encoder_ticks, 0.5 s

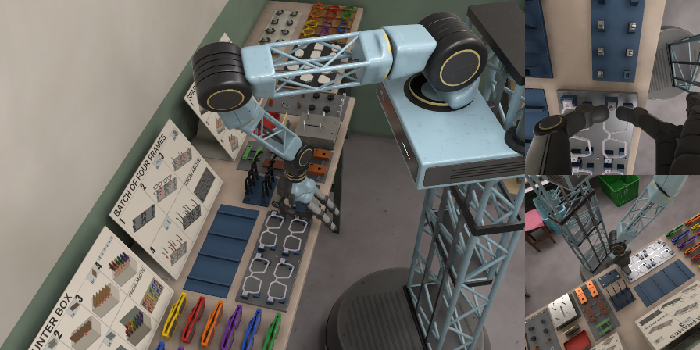R joints -6 82 -23 127 -41 -36 -119, 388 -131 35, 0 0 -100, -92 38 0, 9, tips 0 -17 158, 30 120 160, 0 15 161, -30 120 160. Torso joints 857. Camera 532 1026 1390, -3 -71 -71, -99 11 -7
1974,2982,1790,3491,1578,1642,697,9,0,-17,158,30,120,160,0,15,161,-30,120,160,857

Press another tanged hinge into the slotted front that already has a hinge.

1975,2971,1786,3502,1573,1640,696,9,0,-17,158,30,125,157,0,15,160,-30,125,157,857
